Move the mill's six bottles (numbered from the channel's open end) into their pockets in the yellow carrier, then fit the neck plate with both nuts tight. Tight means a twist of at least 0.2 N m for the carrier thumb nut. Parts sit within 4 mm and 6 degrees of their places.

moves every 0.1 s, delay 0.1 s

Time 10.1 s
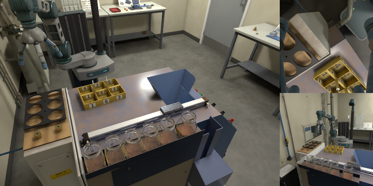C538 R374610459500600500585500553161t500407658i593500658m500593658r407500658e367568527

hold
R500497500
R500491500e500491500
R500485500e500483500
R500484500e500482501
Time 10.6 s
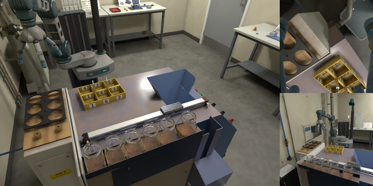C538 R374607459500600500585500553161t500407658i593500658m500593658r407500658e367567527

R500490500e500489500
hold
hold
hold
hold
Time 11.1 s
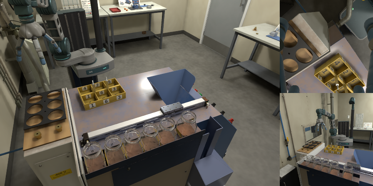C538 R374603459500600500585500553161t500407658i593500658m500593658r407500658e367561527

hold
Ri505500498r495500498
Ri515500493r485500493
Ri525500485r475500485
hold
Ri514500490r486500490
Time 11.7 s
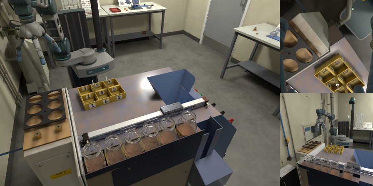C538 R374603459500600500585500553161t500407658i611500648m500593658r389500648e367562527

Ri510500492r490500492
hold
hold
hold
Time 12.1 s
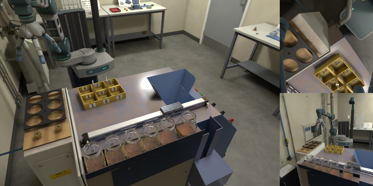C538 R374603459500600500585500553161t500407658i623500639m500593658r377500639e367562527

B494500505
B484500512
B472499521
B462499529
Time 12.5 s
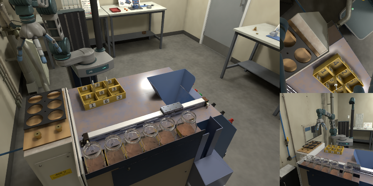C538 R374604461500600500584500555161t500407658i624500638m500593658r376500638e366562529

B453498535
R500500501 B446498541
B441498544
B437497546
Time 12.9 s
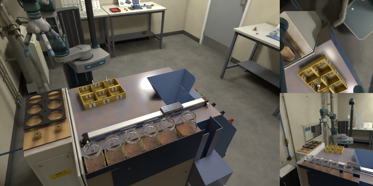C538 R375604477500600500577500563161t500407658i624500638m500593658r376500638e360562544

R500500500 B436497549
B437497547
B441498543
B446498539
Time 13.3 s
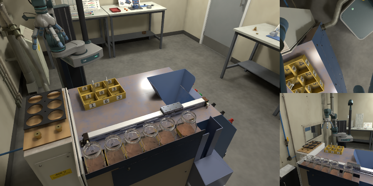C538 R373603499500600500567500574161t500407658i624500638m500593658r376500638e348562563

B453498535
B461499529
B471499520
B483499512
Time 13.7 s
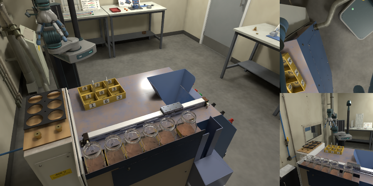C538 R369603515500600500558500581161t500407658i624500638m500593658r376500638e337562576

R501500498 B495500505
B507500506
B519500516
B530500528
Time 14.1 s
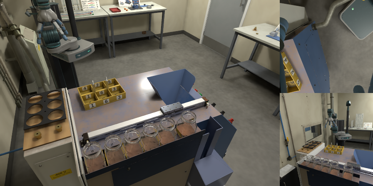C538 R369603518500600500556500583161t500407658i624500638m500593658r376500638e336562577

R503501500 B540501538
B549502546
B556503550
R502500500 B561503552
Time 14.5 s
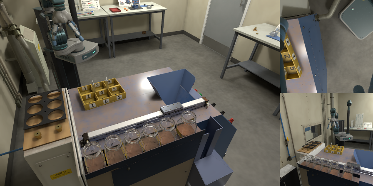C538 R396603513500600500547500588161t500407658i624500638m500593658r376500638e356562569

B563503553
B563503553
B560503551
B554503546
